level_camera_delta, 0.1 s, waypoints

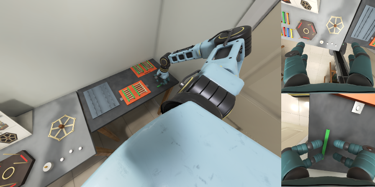R 164 595 503, -1 100 0, -72 0 70, 22, tips 19 -19 109, 19 19 109, -19 19 109, -19 -19 109. L -520 252 77, 0 100 0, 69 0 73, 112, tips 19 66 131, 19 -66 131, -19 -66 131, -19 66 131. Base. Head -47 57. Camera 1432, 0 84 55, 100 0 0

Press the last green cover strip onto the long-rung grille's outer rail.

R527539510500525499499t500500500i500499500m500500500r500501500 L500500500500500500500 B500500500 E505500
